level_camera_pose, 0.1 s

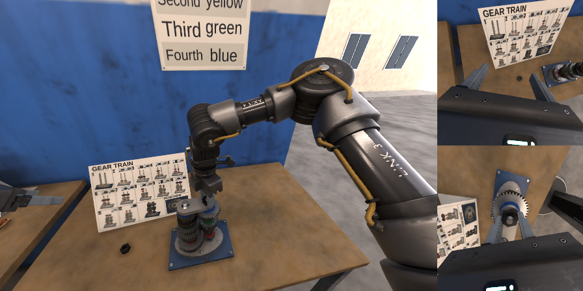R -40 406 337, 0 100 0, 61 0 -79, 32. L -493 332 284, 15 77 63, 97 0 -22, 88. Base. Head -11 30. Camera 1448, 0 50 87, 100 0 0
R490601334500600500561500421032 L377583321515577563597500478088 B500500500 E500500

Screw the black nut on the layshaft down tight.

R490602334500600500563500422013 L377583321515576563597500478088
